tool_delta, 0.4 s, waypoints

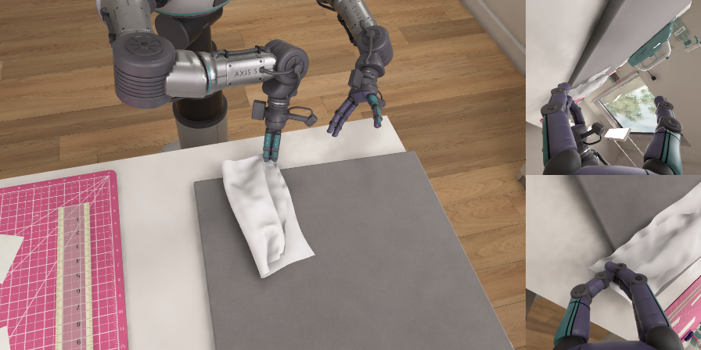R 36 631 489, -8 90 -43, -17 -44 -88, 0, tips 0 -4 97, 8 -3 96, -8 0 98. L 183 590 528, -28 29 -91, 62 -67 -41, 83, tips 0 50 95, 8 -49 96, -8 -49 96. Camera 1510, 3 82 58, 100 -3 0

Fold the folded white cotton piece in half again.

R500500500500500500520t500486499i500520501m500516499 Lt500500500i500500500m500500500
